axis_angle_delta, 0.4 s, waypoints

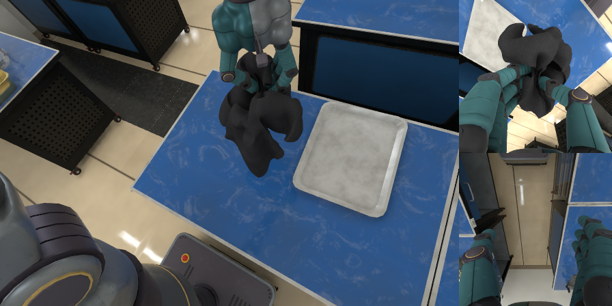R 712 116 348, 0 0 -100, 0 100 0, 202, tips 0 -119 232, 37 116 235, 0 116 235, -37 116 235. L 102 721 387, 0 0 -100, -81 -59 0, 14, tips 0 20 229, 37 -18 232, 0 -22 234, -37 -24 234. Camera 338 352 867, -39 30 -87, 85 48 -22

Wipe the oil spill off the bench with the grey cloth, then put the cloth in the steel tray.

right position: 0.0 0.0 0.0
left position: 5.4 2.2 0.0; rotation: 0.04 -0.01 -1.00 7.4; gripper: 0.0; thumb: 0.0 -1.5 -0.6; index: 0.0 0.5 -0.2; middle: 0.0 0.9 -0.3; ring: 0.0 1.1 -0.4
